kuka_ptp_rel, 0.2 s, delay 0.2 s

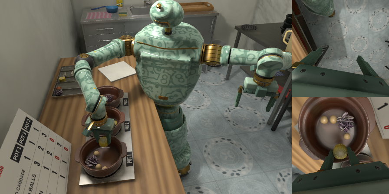R joints 106 25 -102 69 -112 99 7, 615 -174 96, -1 0 -100, 10 -99 0, 41. L joints 134 82 -99 113 158 -141 88, 400 422 253, 0 0 -100, 0 100 0, 110. Torso joints 246. Base. Camera 1152 184 794, -77 -23 -60, -28 96 -1

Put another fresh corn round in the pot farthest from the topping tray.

R: PTP_REL {A1 -1.56, A2 -0.29, A3 -0.04, A4 -0.62, A5 -0.30, A6 -1.50, A7 0.49}
R: GRIP(38.5)
L: PTP_REL {A1 0.01, A2 -0.04, A3 -0.01, A4 0.02, A5 0.01, A6 0.01, A7 0.05}
